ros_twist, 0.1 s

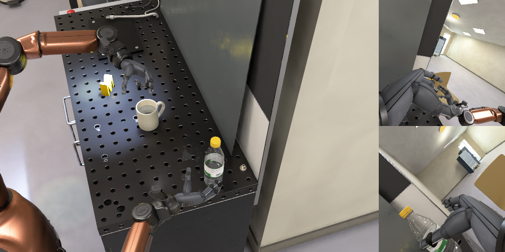R 673 -7 144, 66 74 13, 75 -67 -1, 81, tips 13 -11 103, 17 89 104, 3 90 105, -11 90 102. L 537 203 352, -30 -91 -28, -95 32 0, 45, tips 13 0 104, 13 -78 106, 5 -36 63, -8 -34 55. Camera 398 -735 1260, 20 63 -75, 95 -31 0

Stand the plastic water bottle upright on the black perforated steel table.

finished: true
